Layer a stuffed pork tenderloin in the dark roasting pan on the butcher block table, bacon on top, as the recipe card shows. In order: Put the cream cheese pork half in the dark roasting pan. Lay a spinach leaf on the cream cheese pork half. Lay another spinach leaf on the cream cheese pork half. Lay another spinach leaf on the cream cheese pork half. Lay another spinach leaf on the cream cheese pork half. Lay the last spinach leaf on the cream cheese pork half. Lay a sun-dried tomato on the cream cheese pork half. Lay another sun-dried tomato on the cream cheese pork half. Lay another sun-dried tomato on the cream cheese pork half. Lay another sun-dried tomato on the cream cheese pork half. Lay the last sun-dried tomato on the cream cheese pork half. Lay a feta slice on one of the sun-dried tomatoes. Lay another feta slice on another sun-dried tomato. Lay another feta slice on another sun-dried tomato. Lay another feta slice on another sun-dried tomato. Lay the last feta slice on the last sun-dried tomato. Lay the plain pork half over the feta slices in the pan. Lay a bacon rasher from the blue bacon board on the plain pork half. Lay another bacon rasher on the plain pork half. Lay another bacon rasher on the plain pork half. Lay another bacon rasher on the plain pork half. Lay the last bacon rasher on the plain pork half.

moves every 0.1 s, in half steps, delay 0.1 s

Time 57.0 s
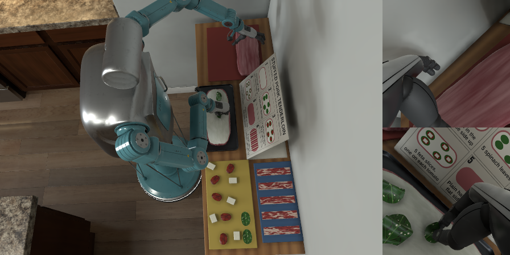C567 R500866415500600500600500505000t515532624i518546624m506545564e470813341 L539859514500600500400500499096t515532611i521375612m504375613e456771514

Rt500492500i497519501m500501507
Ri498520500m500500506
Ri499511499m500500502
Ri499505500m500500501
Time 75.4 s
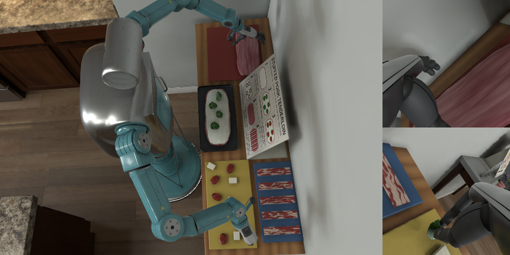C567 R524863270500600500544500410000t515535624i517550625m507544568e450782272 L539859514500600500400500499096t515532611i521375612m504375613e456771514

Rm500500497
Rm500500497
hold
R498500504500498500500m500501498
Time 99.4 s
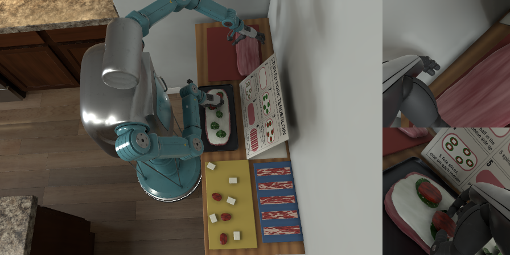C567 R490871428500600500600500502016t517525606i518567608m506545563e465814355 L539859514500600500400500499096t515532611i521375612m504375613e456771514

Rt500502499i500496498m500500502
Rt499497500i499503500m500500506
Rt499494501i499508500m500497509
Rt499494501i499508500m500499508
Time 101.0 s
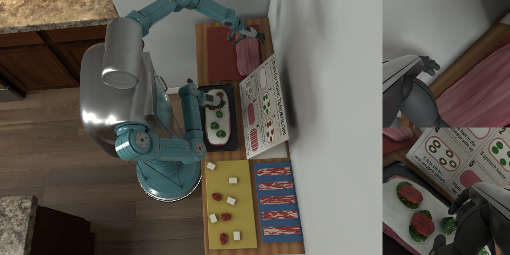C567 R491861418501600501600500492027t516518606i516576608m506544575e468814346 L539859514500600500400500499096t515532611i521375612m504375613e456771514

R510500390498532500500e491512424
R510502390500534500500e489508422
R510502392500534500500e487504424
R512500392498534500500e485500426
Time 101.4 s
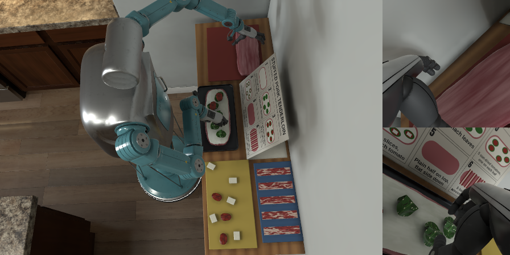C567 R493861395501600501595500469027t516518606i516576608m506544575e466816329 L539859514500600500400500499096t515532611i521375612m504375613e456771514

R510500392498534502500e481496426
R508500392498532500500e479492426
R508500392498532500500e477490426
R510500392500534500500e477486426
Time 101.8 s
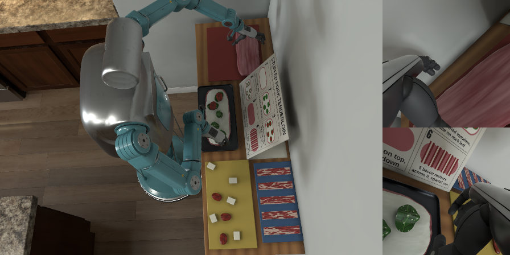C567 R494860372500600500585500447027t516518606i516576608m506544575e462814313 L539859514500600500400500499096t515532611i521375612m504375613e456771514

R510500390500534500500e475480428
R510500390498532500500e473476430
R508500390498532500500e471472432
R508502390500532500500e471468434
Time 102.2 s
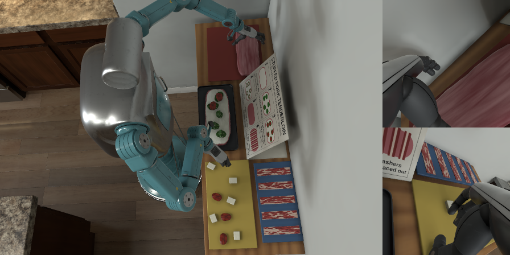C567 R496860351500600500571500430027t516518606i516576608m506544575e457811301 L539859514500600500400500499096t515532611i521375612m504375613e456771514

R508502390500534500500e471464438
R510500392500534500500e473462442
R510502392498532500500e475460448
R510504392498532500500e477458452
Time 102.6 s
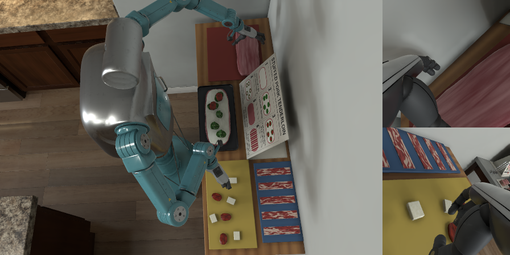C567 R498861328500600501552500415027t516518606i516576608m506544575e451803287 L539859514500600500400500499096t515532611i521375612m504375613e456771514

R510504392500532500500
R508506394500532500500
R508506400500530500500
R507506410500528500500
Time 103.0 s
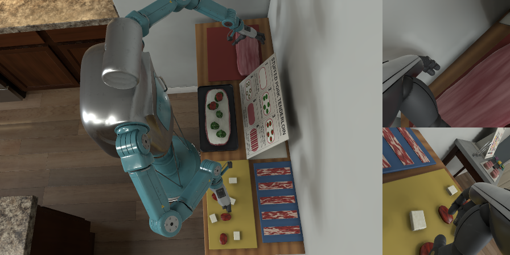C567 R500862303500600500528500404027t516518606i516576608m506544575e445792276 L539859514500600500400500499096t515532611i521375612m504375613e456771514

R505504428498522500500
R505502446498516500500
R502502470500510500500
hold
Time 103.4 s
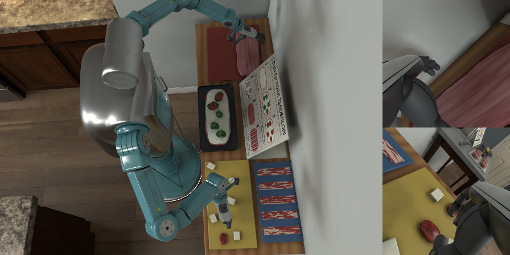C567 R501863291500600500515500401027t516518606i516576608m506544575e443789273 L539859514500600500400500499096t515532611i521375612m504375613e456771514

R500500500
hold
R500502500
R500520502498498500500
R500538502500496500500
R500548502500496500500
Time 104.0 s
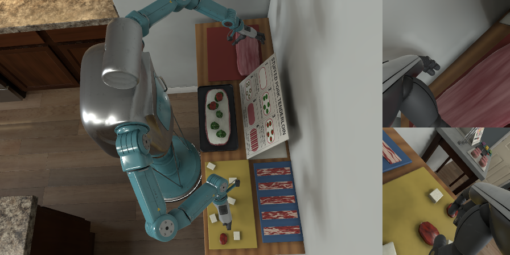C567 R501866291500600500516500401027t516518606i516576608m506544575e443791274 L539859514500600500400500499096t515532611i521375612m504375613e456771514

R500548500500496500500e504518512
R498540500
R500526500
R500514502
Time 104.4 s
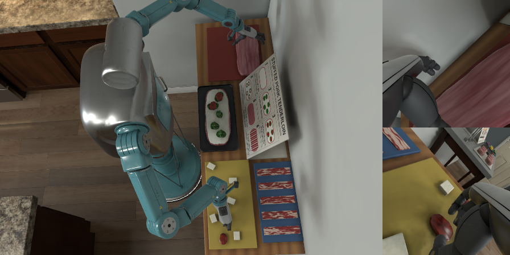C567 R501875291500600500518500402027t516518606i516576608m506544575e444794277 L539859514500600500400500499096t515532611i521375612m504375613e456771514

R500504500
hold
hold
Rt500503500i500497500
Rt500505500i500495500
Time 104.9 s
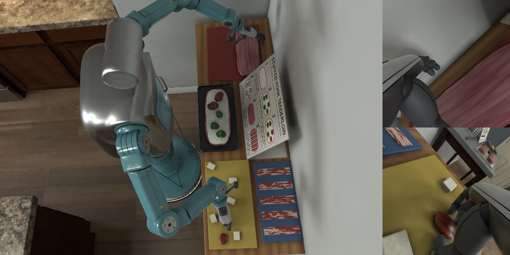C567 R501876291500600500518500402027t516518606i516576608m506544575e444795277 L539859514500600500400500499096t515532611i521375612m504375613e456771514

Ri501495500
Rt501503500i501495500
Ri501495500
Ri500495500
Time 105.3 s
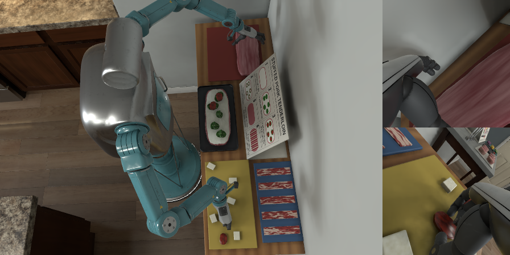C567 R501876291500600500518500402019t516523606i517570608m506544575e444795277 L539859514500600500400500499096t515532611i521375612m504375613e456771514

Rt500499500i500499500
Rt500502499i500498499m500500498
Rt500504499i501497498m500500497
Rt500505499i501496498m500500497
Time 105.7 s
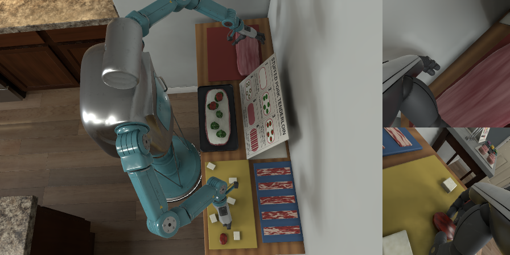C567 R501876291500600500518500402018t517523606i517568608m506544573e444795277 L539859514500600500400500499096t515532611i521375612m504375613e456771514

Rt500505498i501494498m500500497
R500494500t500506498m500500497
R500484500m500500497
R500474500m500500497
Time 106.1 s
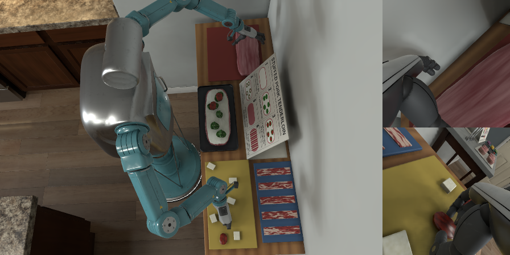C567 R501874291500600500518500402017t517524607i517568608m506544569e444794276 L539859514500600500400500499096t515532611i521375612m504375613e456771514

R500466498m500500497
R500462500
R500464500i501493498m500500497
R500480502
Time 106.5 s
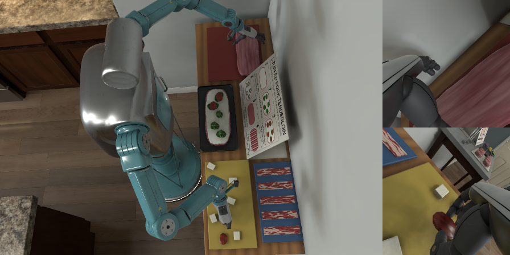C567 R501867291500600500518500402016t517525607i517568608m506544566e443790274 L539859514500600500400500499096t515532611i521375612m504375613e456771514

R500494500
Rm500501498
hold
R500498504500498500500
R500494522500492500500
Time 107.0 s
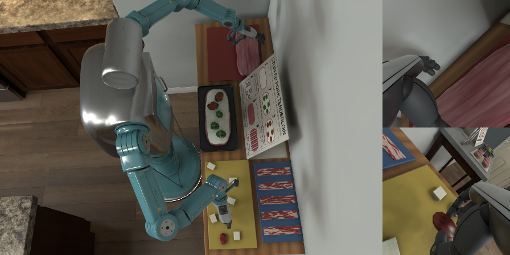C567 R501866291500600500519500402017t517525607i517568608m506545563e443790274 L539859514500600500400500499096t515532611i521375612m504375613e456771514

R499490544500486500500
R499486568500480500500
R501482586500474500500
R500482598500470500500e522530528
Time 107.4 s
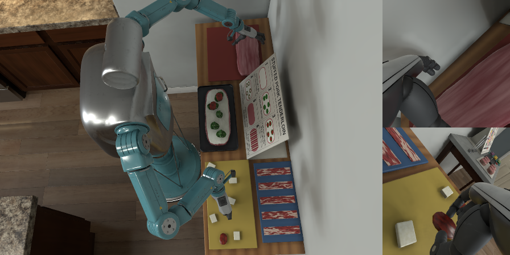C567 R501863304500600500533500405017t517525607i517568608m506545563e445794277 L539859514500600500400500499096t515532611i521375612m504375613e456771514

R498482604500466500500e527532534
R496484608500466500500e527536540
R496488610500466500500e529540548
R496492610500466500500e529540552
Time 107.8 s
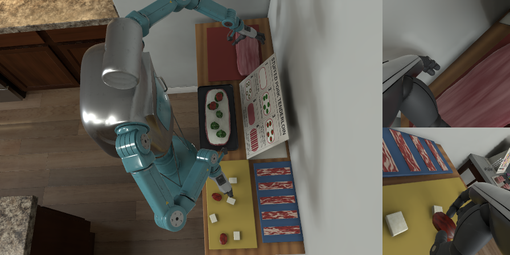C567 R500859327500600500555499416017t517525607i517567608m506545563e451801285 L539859514500600500400500499096t515532611i521375612m504375613e456771514

R496496608500466500500e529538556
R496500610500466500500e531534560
R496502610502466500500
R498502610502468500500
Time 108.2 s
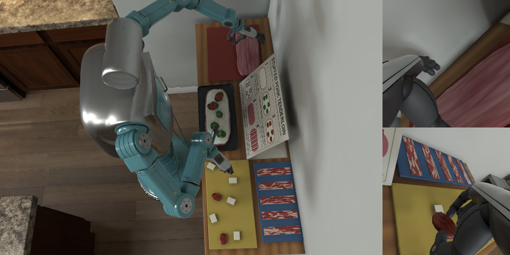C567 R500859350501600500574499433017t517525607i517567608m506545563e458809298 L539859514500600500400500499096t515532611i521375612m504375613e456771514

R500502610500468500500
R498500612500466500500e533516573
R496500610500466500500e533510571
R496498608502466502500
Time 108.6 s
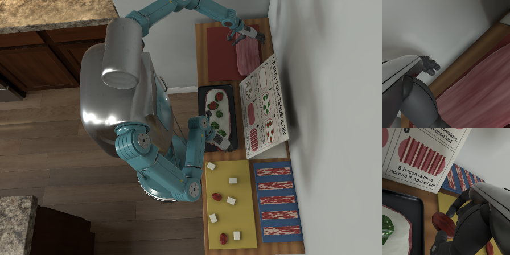C567 R499859374501600499588499453017t517525607i517567608m506545563e464813314 L539859514500600500400500499096t515532611i521375612m504375613e456771514

R498498608502466502500
R498500610502466500500
R496500610500466500500e521496576
R496500610500466500500e521492574
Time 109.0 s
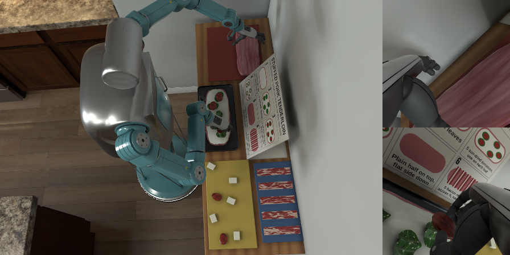C567 R499859397500600499597500476017t517525607i517567608m506545563e469814331 L539859514500600500400500499096t515532611i521375612m504375613e456771514

R498504604502468500500e515492570
R497522582502476500500e503498556
R499538556502484500500e493502540
R500546526e490506520
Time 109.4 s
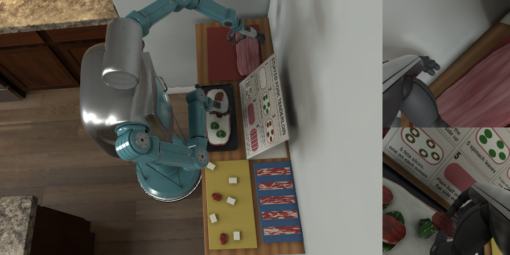C567 R498863415500600499600500494017t517525607i517567608m506545563e470813344 L539859514500600500400500499096t515532611i521375612m504375613e456771514

R498542506
R498530498
R500520498
hold
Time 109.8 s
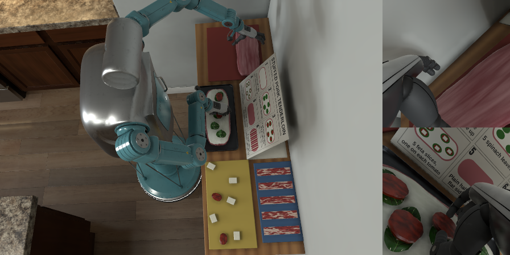C567 R498870416500600500600500495017t517525607i517568608m506545563e468814344 L539859514500600500400500499096t515532611i521375612m504375613e456771514

hold
hold
R500502500
hold
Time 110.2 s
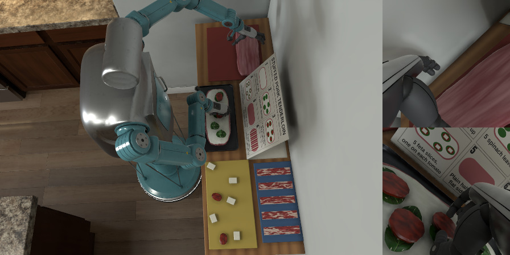C567 R498871416500600500600500495017t517525607i517567608m506545563e468814344 L539859514500600500400500499096t515532611i521375612m504375613e456771514

hold
hold
hold
hold
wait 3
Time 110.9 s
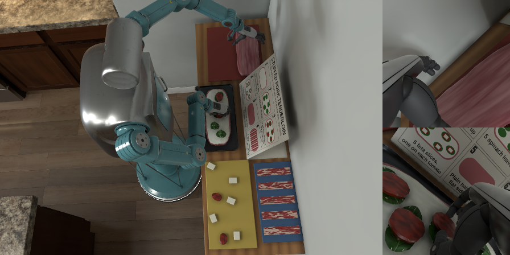C567 R498871416500600500600500495016t517525606i517567608m506545563e468814344 L539859514500600500400500499096t515532611i521375612m504375613e456771514

hold
hold
hold
hold
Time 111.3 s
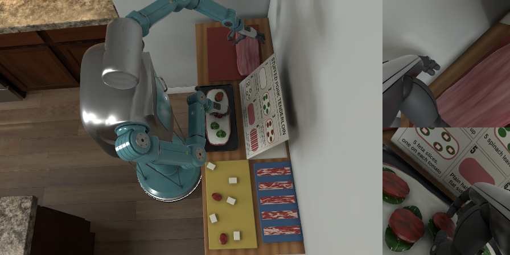C567 R498871416500600500600500495017t517525607i517568608m506545563e468814344 L539859514500600500400500499096t515532611i521375612m504375613e456771514

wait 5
Rt500501500i500498499m500499504
Rt500495501i499505499m500499509
Rt498494500i499508500m500500508
Rt498494500i499509500m500500506
